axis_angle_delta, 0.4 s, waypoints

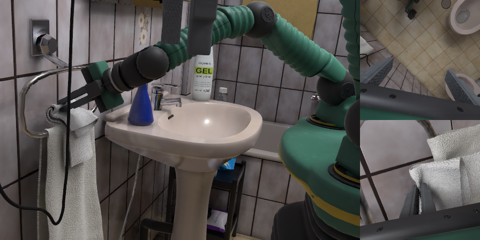R 740 91 922, 86 -9 -50, -49 6 -87, 7. L 378 467 1131, 0 0 -100, -47 88 0, 110. Base. Camera 286 907 1157, 19 -94 -27, -97 -22 8

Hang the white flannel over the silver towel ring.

right position: 1.1 -0.1 0.1; rotation: -0.02 -0.85 0.53 0.8; gripper: 3.4
left position: 0.0 0.0 0.0
base: 0.0 0.0 0.0
